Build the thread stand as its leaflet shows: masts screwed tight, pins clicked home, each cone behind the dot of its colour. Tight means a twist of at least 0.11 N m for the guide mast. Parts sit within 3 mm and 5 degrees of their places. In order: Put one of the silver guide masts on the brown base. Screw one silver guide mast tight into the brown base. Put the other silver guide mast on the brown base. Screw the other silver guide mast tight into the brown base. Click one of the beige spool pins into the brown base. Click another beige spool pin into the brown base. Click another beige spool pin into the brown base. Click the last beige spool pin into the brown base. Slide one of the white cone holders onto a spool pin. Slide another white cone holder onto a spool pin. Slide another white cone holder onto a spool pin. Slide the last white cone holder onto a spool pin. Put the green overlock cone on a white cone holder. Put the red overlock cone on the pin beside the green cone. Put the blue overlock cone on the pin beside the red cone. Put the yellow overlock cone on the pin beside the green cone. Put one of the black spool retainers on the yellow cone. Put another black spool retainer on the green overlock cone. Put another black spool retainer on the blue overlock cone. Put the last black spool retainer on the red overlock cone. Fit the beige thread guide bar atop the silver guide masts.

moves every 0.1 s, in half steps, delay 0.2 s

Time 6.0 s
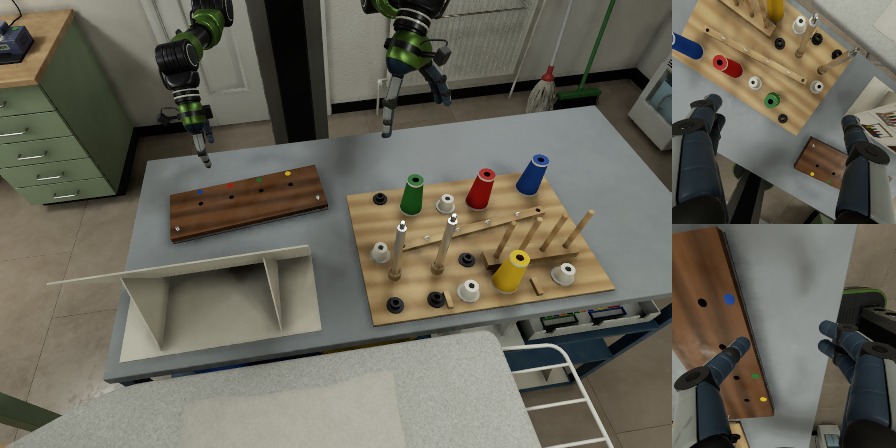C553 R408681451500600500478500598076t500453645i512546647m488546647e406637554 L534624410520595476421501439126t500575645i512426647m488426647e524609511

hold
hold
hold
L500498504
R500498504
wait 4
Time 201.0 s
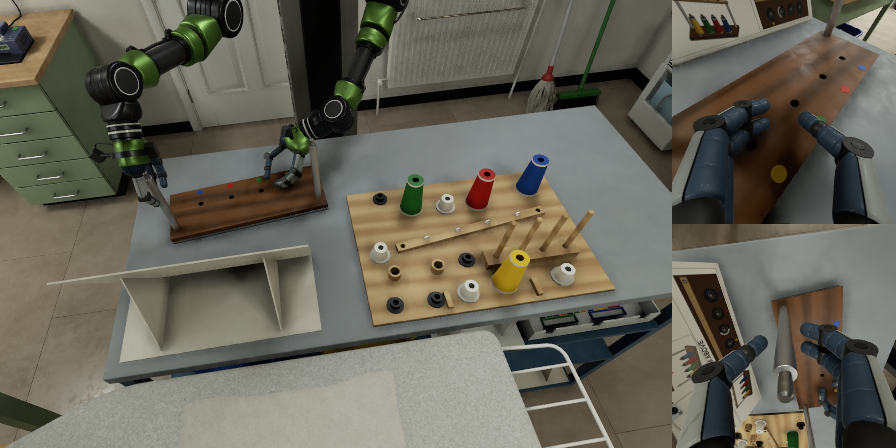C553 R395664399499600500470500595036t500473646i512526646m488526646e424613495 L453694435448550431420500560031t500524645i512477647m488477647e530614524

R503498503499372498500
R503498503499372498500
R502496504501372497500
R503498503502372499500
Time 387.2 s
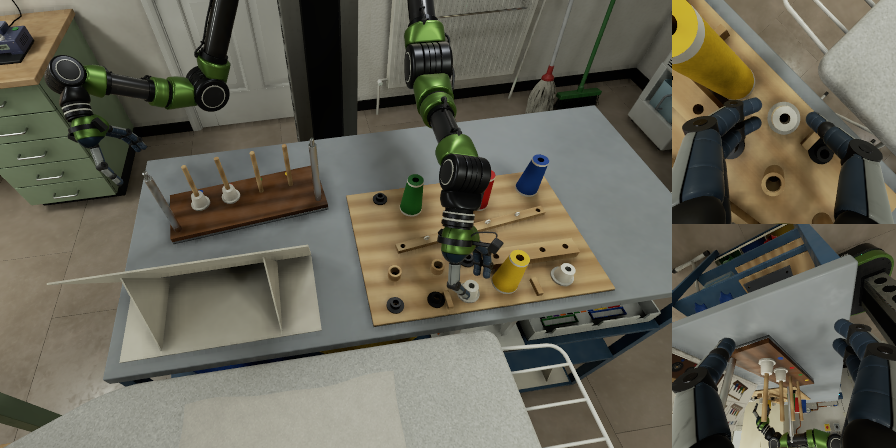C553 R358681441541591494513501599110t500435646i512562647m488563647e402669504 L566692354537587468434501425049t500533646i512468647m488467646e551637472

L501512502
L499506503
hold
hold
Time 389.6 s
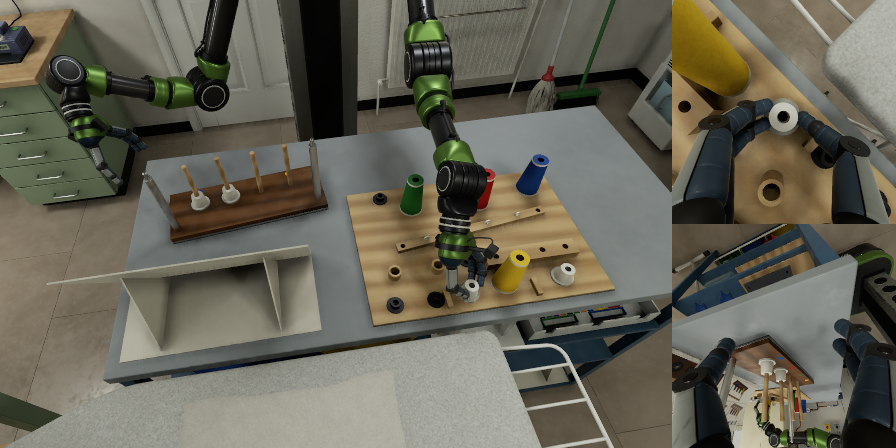C553 R358681441541591494513501599110t500435646i512562647m488563647e402669504 L566695354537587468434500425024t500521645i512480647m488479646e550637471

L502492504
L502480504
L500466504
L499454507
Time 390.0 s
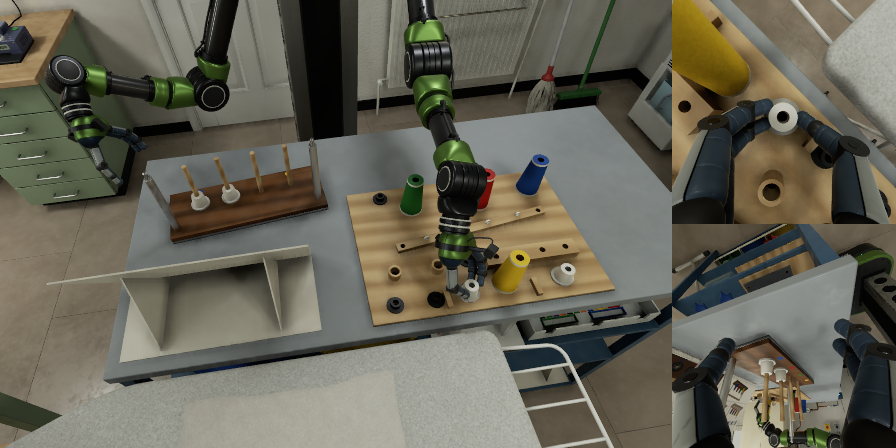C553 R358681441541591494513501599110t500435646i512562647m488563647e402669504 L566695354537587468434500425024t500521645i512480647m488479647e550637472

L497448508
L494440511
L491434515
L486428522500502500500
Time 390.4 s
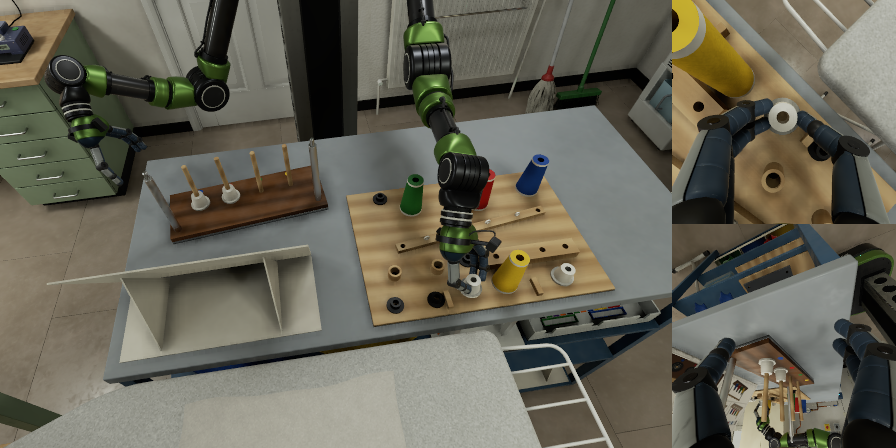C553 R358681441541591494513501599110t500435646i512562647m488563647e402669504 L565687355537587468434500425024t500521645i512480647m488479647e550639473

L480424529
L476416533500504500500
L472414544500506500500
L471422557500508500500
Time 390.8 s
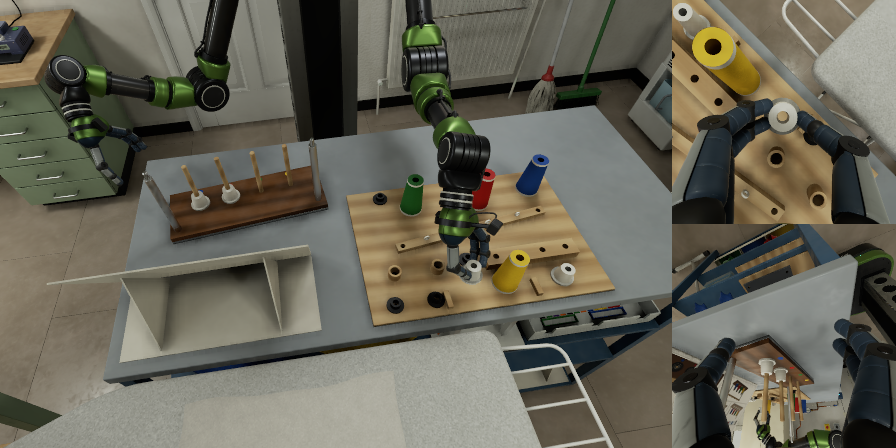C553 R358681441541591494513501599110t500435646i512562647m488563647e402669504 L562676358537587467433500426024t500521645i512480647m488479647e549642475

L467436572500508500500
L461454588500510500500
L457466599500510500500
L455474604502512499500
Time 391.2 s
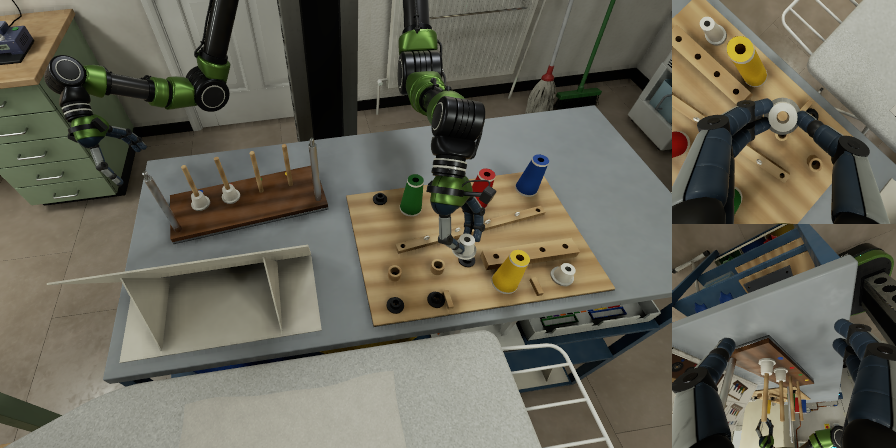C553 R358681441541591494513501599110t500435646i512562647m488563647e402669504 L556663369535587465429500429024t500520645i512480647m488479647e547649481

L455476604502512499500
L454476602502512499500
L456476601503512501500
L457476603501512502500
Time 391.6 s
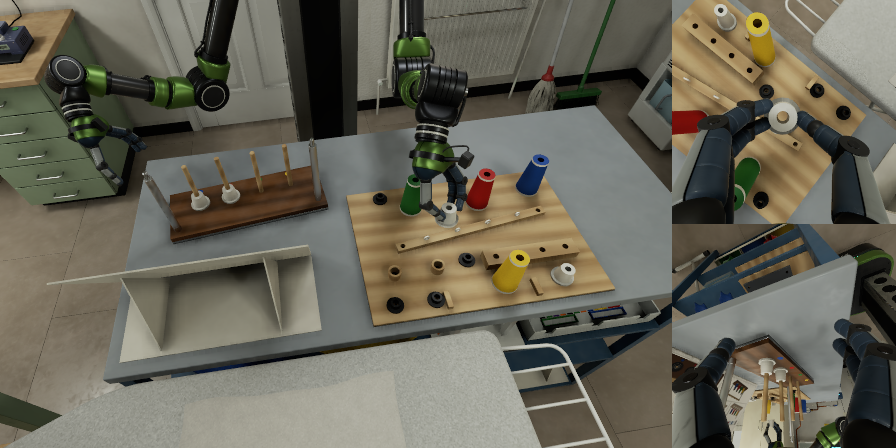C553 R358681441541591494513501599110t500435646i512562647m488563647e402669504 L548659385533586462425500434024t500520645i512480647m488479647e544658490

L458476605501514502500
L458478605500514500500
L460480604502512499500
L458480605502512499500
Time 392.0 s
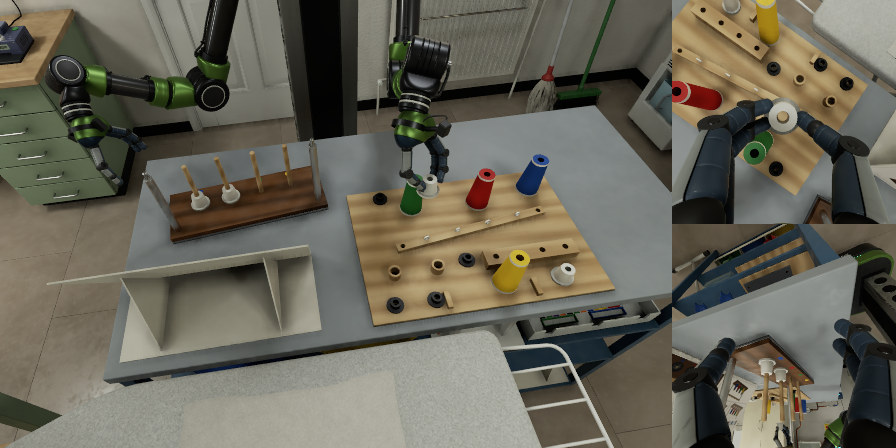C553 R358681441541591494513501599110t500435646i512562647m488563647e402669504 L541655400530586460420500439024t500520645i512480647m488479647e542664499

L457480603503512501500
L455478600503514501500
L447482590503514501500
L433488579502514499500
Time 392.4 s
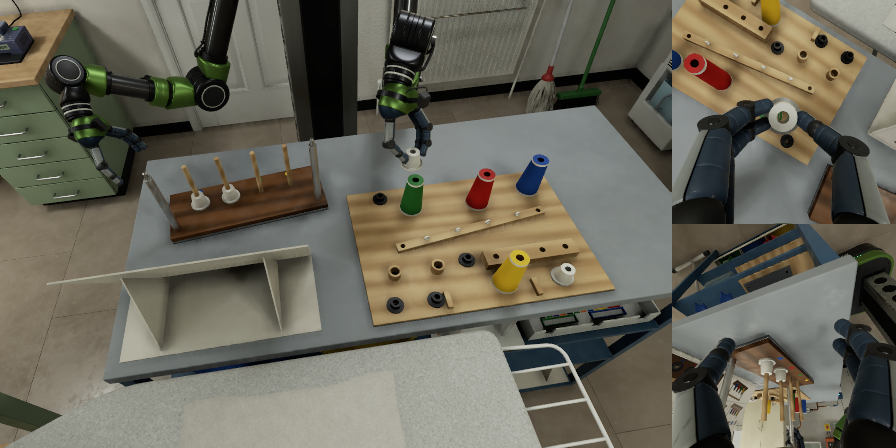C553 R358681441541591494513501599110t500435646i512562647m488563647e402669504 L533651419527587458416500446024t500520645i512480647m488479647e540669507

L419494568500514500500
L408498559500516500500
L404498555501516502500
L401500554501516502500
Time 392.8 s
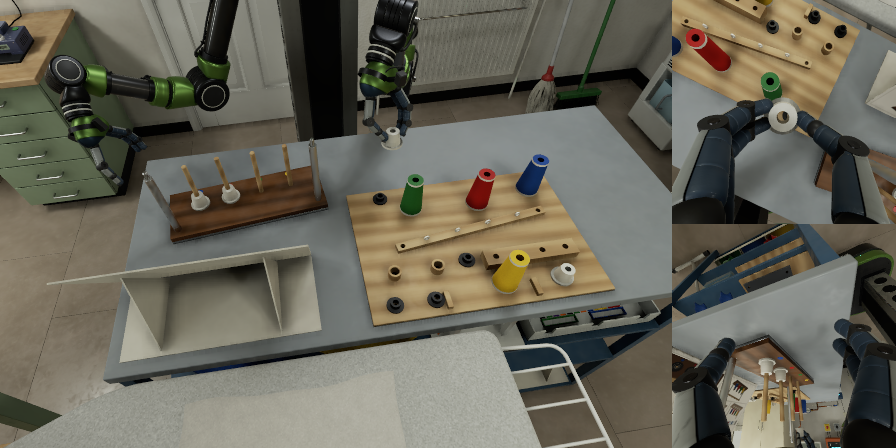C553 R358681441541591494513501599110t500435646i512562647m488563647e402669504 L523650429524586456412500452024t500520645i512480647m488479647e535671513

L401500554501516502500
L403498553500516500500
L405498548500516500500
L406498539500514500500
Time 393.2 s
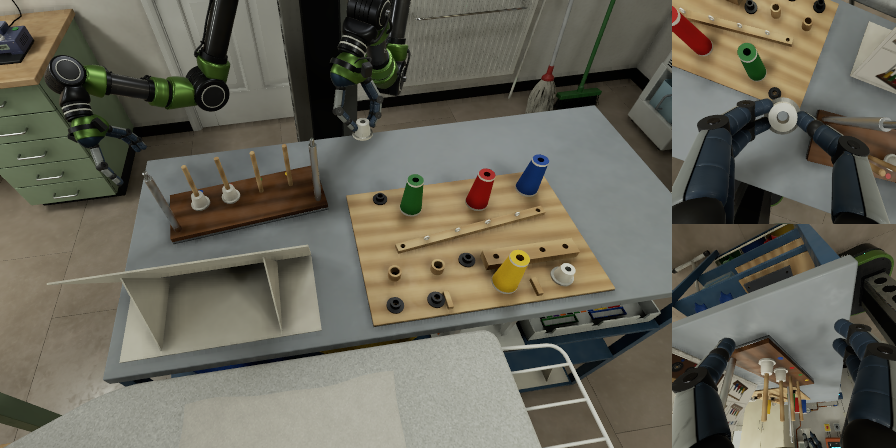C553 R358681441541591494513501599110t500435646i512562647m488563647e402669504 L506650438520587454408500461024t500520645i512480647m488479647e530672517

L403496523501512502500
L400494502501512502500
L397494486500510500500
L395496478502510499500
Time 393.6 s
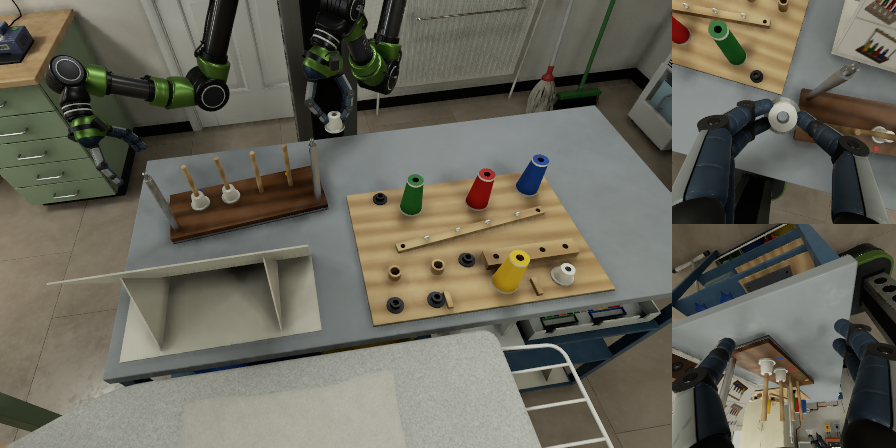C553 R358681441541591494513501599110t500435646i512562647m488563647e402669504 L487649443516587453405500469024t500520645i512480647m488479647e523671517

L394498476502508499500
L394498476500508500500
L398498478498508501500
L405498480498508501500
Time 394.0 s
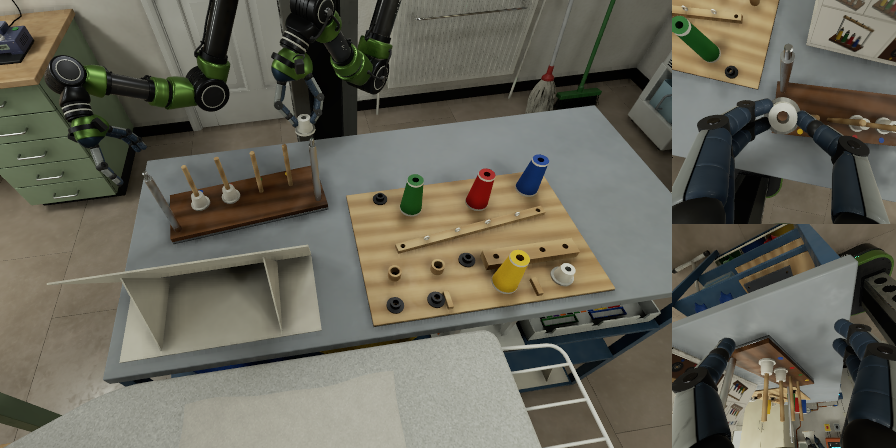C553 R358681441541591494513501599110t500435646i512562647m488563647e402669504 L472649439515587453404502473024t500520645i512480647m488479647e514666513

L417498481t500495499i500506498m500506498
L425502481501506502500
L435504483
L444508484
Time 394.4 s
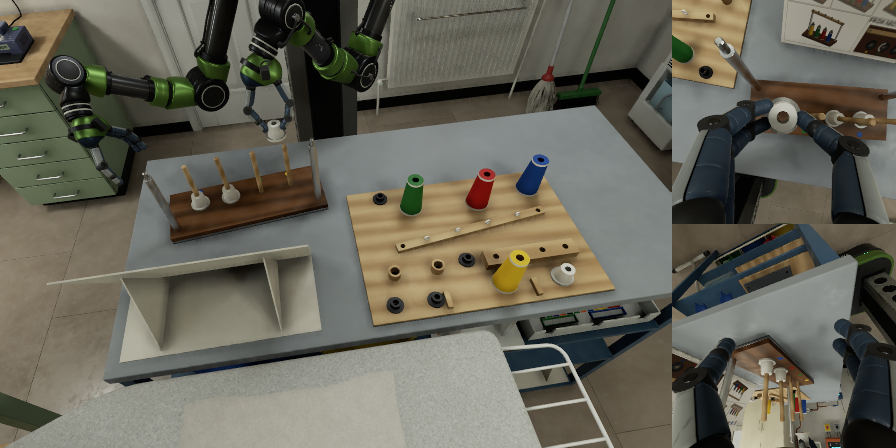C553 R358681441541591494513501599110t500435646i512562647m488563647e402669504 L456649435513587452403502476024t500521646i512480647m488479647e507661510

L452512487
L460514490
L473514495
L488512497
